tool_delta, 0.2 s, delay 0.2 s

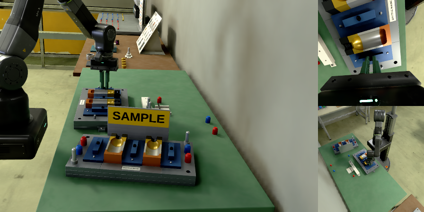R -206 482 1406, 0 100 0, -100 0 6, 9. Base. Camera 1412, 2 37 93, 100 -6 0

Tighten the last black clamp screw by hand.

R500500502500500535491 B500500500
